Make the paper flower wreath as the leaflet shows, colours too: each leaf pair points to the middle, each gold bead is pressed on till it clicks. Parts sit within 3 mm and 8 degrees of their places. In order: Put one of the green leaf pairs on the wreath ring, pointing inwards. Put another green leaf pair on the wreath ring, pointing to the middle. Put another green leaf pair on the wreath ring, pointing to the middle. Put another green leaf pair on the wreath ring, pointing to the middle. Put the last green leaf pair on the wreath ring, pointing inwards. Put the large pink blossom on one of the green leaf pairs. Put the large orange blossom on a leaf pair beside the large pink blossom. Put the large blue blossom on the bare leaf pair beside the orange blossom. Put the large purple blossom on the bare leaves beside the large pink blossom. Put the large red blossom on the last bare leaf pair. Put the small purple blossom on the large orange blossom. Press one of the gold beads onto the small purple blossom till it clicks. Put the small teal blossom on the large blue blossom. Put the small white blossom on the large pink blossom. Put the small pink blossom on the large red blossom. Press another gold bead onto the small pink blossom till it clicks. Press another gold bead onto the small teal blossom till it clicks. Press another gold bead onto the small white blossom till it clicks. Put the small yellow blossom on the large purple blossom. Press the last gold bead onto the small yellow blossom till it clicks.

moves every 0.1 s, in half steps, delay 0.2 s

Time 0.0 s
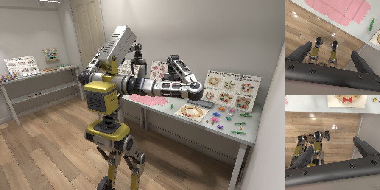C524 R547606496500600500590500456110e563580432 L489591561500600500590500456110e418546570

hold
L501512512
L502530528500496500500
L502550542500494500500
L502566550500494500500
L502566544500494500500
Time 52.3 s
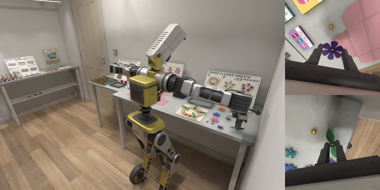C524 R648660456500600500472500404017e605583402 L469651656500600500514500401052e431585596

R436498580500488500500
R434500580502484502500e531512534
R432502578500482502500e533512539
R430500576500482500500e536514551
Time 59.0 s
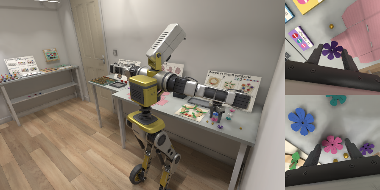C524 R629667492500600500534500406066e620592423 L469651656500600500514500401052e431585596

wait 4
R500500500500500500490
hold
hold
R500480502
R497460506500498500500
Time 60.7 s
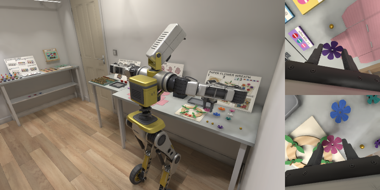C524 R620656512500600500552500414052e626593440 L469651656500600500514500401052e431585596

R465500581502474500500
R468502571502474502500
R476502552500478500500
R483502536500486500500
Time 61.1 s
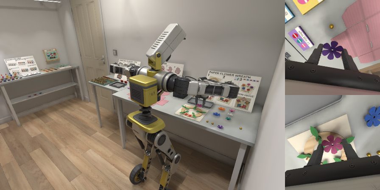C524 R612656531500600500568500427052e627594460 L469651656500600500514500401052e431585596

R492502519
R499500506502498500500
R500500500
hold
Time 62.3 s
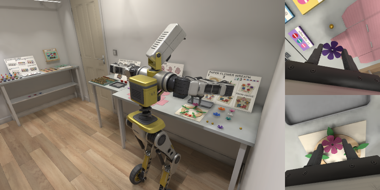C524 R608659539500600500576500435052e626596469 L469651656500600500514500401052e431585596

R500510500500500500500
R500510500
R500510500
R500510500
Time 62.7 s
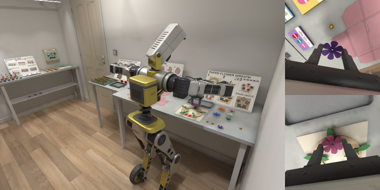C524 R608661539500600500577500436052e625597469 L469651656500600500514500401052e431585596

R498508500500500500514
R500506500
hold
R500500500
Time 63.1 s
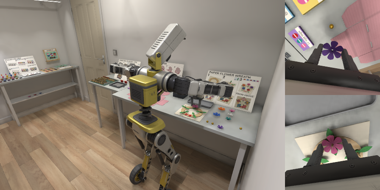C524 R608663539500600500576500435065e625598469 L469651656500600500514500401052e431585596

hold
hold
R504482500
R514466499
R544470494
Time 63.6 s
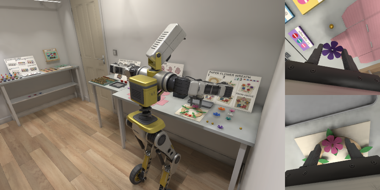C524 R608663539500600500576500435066e625598469 L469651656500600500514500401052e431585596

R575484488500502500500
R591494484500510500500
R595498484500520500500
R597500486500530500500
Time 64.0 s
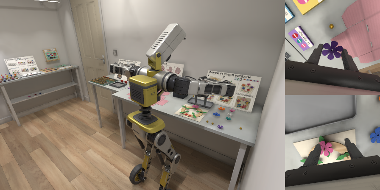C524 R619657537500600500575500434066e626595466 L469651656500600500514500401052e431585596

R597500484500538500500
R595500484500542500500
R593502486500542498500
R585504487500540498500
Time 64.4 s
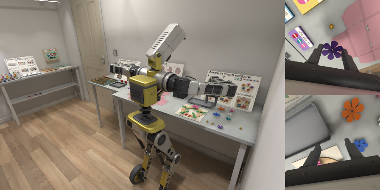C524 R641657534499600500557500418066e627594463 L469651656500600500514500401052e431585596

R575506488500540498500
R553512491500532498500
R534516495500522500500
R516512499
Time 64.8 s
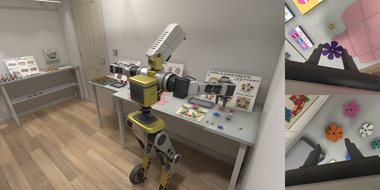C524 R658658531500600500530500405066e626594466 L469651656500600500514500401052e431585596

hold
R500502500500500498500
hold
hold
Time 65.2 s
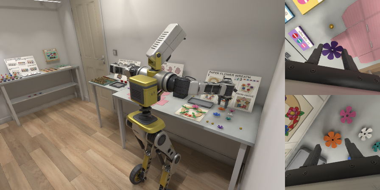C524 R661660531499600500524500403066e626595469 L469651656500600500514500401052e431585596

R500516498
R502530498
R502532500
R500524502
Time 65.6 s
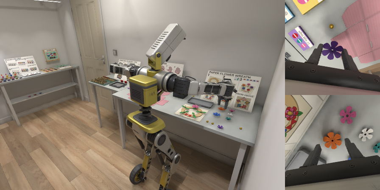C524 R661663530500600500523500403066e626595469 L469651656500600500514500401052e431585596

R500516500
R500508500
hold
hold
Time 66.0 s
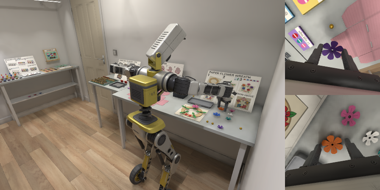C524 R662668530500600500523500403066e625598470 L469651656500600500514500401052e431585596

R500500500500502500480
hold
hold
hold
hold
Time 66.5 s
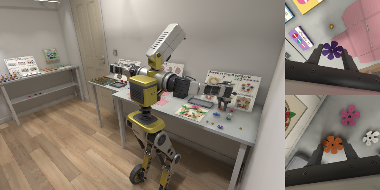C524 R662668530500600500523500403052e625598470 L469651656500600500514500401052e431585596

hold
R498478500500500500490
R492458501
R468450505
R441454509500504500500
R419470511500506500500
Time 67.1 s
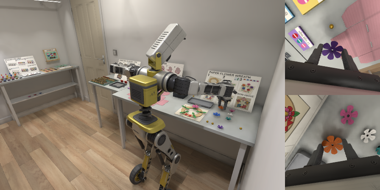C524 R661663531500600500523500403052e626596469 L469651656500600500514500401052e431585596

R407488512500506502500
R401498512500508502500
R401500514500508502500
R401500514500508500500
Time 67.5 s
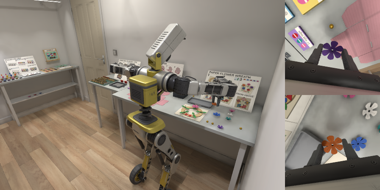C524 R645656533501600500519500402052e627594463 L469651656500600500514500401052e431585596

R401502514500508500500
R401502514500508502500
R401500514498506502500
R401500512498506500500
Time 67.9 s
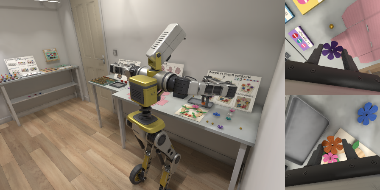C524 R623656536501600500513500401052e626595463 L469651656500600500514500401052e431585596

R403500512500508500500e493504537
R411500512500508502500
R421500513500508502500
R439502509
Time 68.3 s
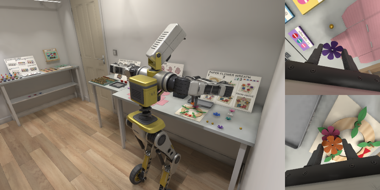C524 R601657538501600500508500400052e625597471 L469651656500600500514500401052e431585596

R460502505500504500500
R480502502
hold
hold
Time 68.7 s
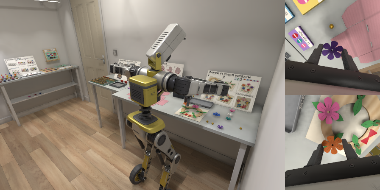C524 R587657540500600500503500400052e623598477 L469651656500600500514500401052e431585596

hold
R500502500
R500508500
R500510500
R500510500
